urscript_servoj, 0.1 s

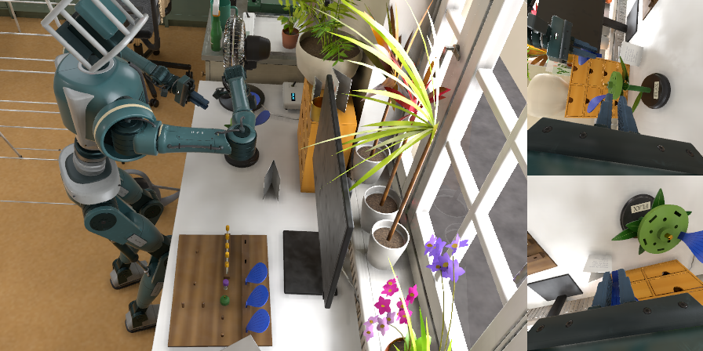R joints 87 29 -85 102 -106 97 -80, 481 -108 985, 21 -13 -97, 48 88 -1, 13. L joints 26 69 -60 128 -151 3 -64, 402 109 946, 55 -80 -24, -14 20 -97, 11. Torso joints 405. Base. Camera -127 -1315 2111, 35 61 -71, 89 -44 6
servoj([1.5191, 0.5072, -1.4859, 1.7826, -1.8435, 1.6950, -1.3897]) # right
rq_move(225) # right
servoj([0.4540, 1.1986, -1.0535, 2.2296, -2.6407, 0.0439, -1.1184]) # left
rq_move(229) # left
set_torso([0.405])
set_base([0.000, 0.000, 0.0000])

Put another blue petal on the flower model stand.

servoj([1.5294, 0.3649, -1.4909, 1.6270, -1.8556, 1.6894, -1.3944]) # right
rq_move(236) # right
servoj([0.4549, 1.1988, -1.0548, 2.2295, -2.6404, 0.0429, -1.1185]) # left
set_base([0.000, 0.000, -0.0002])
